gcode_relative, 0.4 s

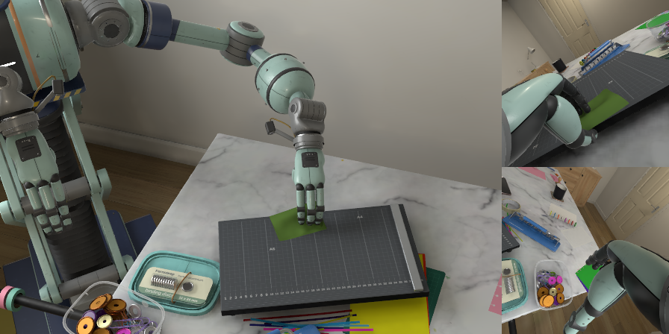R 514 11 1047, 0 0 -100, 100 0 0, 96, tips 15 -12 123, 21 106 124, 4 106 125, -13 107 122. L 532 476 805, 27 -18 -95, -89 33 -32, 33, tips 16 -24 124, 21 -69 125, 4 -74 125, -12 -78 122. Camera 1459 49 1891, -69 24 -68, 39 92 -8

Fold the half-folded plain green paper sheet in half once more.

T2 G91 G1 X-1.2 Y-0.1 Z2.4 A-0.4 B-0.4 C-0.1 S33.4
T2 M100 (thumb) -0.4 6.7 1.1
T2 M100 (index) -0.1 -2.6 0.6
T2 M100 (middle) -0.1 -1.4 1.1
